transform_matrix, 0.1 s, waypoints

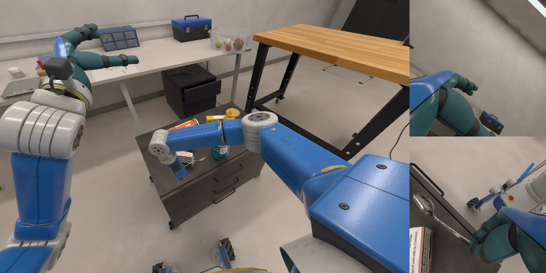R 529 -23 94, 50 6 -87, -81 -32 -49, 0, tips 16 41 124, 21 52 125, 4 52 125. L 546 55 605, 65 -76 1, -71 -61 -35, 96, tips 15 12 123, 21 -106 124, 4 -106 125. Base. Head -17 46. Camera 130 -23 706, 67 -21 -72, -30 -95 0
right matrix: 0.311 -0.810 0.498 0.529 -0.944 -0.324 0.063 -0.023 0.111 -0.489 -0.865 0.094; gripper: 0.000; thumb: 0.016 0.041 0.124; index: 0.021 0.052 0.125; middle: 0.004 0.052 0.125
left matrix: -0.272 -0.711 0.648 0.546 -0.216 -0.611 -0.762 0.055 0.938 -0.347 0.012 0.605; gripper: 0.096; thumb: 0.015 0.012 0.123; index: 0.021 -0.106 0.124; middle: 0.004 -0.106 0.125
base: 0.000 0.000 0.000
head: -0.303 0.797

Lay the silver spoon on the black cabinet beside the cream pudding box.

right matrix: 0.316 -0.815 0.487 0.530 -0.938 -0.346 0.029 -0.022 0.145 -0.465 -0.873 0.056; thumb: 0.018 0.068 0.111; index: 0.019 0.030 0.113; middle: 0.005 0.044 0.121
left matrix: -0.273 -0.711 0.647 0.546 -0.217 -0.610 -0.762 0.055 0.937 -0.348 0.013 0.605
base: 0.000 0.001 0.000
